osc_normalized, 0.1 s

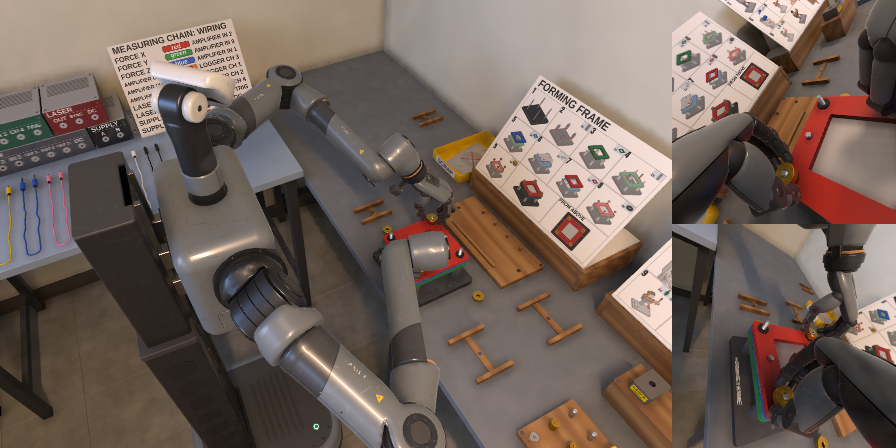R 455 -97 113, -2 -1 -100, 60 80 -1, 20, tips 16 28 123, 25 63 124, 6 66 125, -14 62 121. L 575 30 116, 1 1 -100, -84 54 0, 25, tips 17 -23 123, 25 -65 125, 6 -66 124, -14 -64 121. Base. Camera 37 -649 1014, 25 63 -74, 92 -40 -3

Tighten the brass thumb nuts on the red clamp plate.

[-0.002, 0.000, -0.004, 0.007, 0.005, -0.219, 0.93, 0.000, 0.000, 0.000, 0.000, -0.006, -0.003, 0.000, -0.008, -0.003, 0.000, 0.000, 0.000, 0.001, 0.006, 0.001, 0.008, 0.001, -0.218, 0.90, 0.006, -0.058, -0.018, -0.006, 0.031, -0.006, 0.000, 0.019, -0.007, 0.000, 0.000, 0.000, 0.000, 0.000, 0.000]
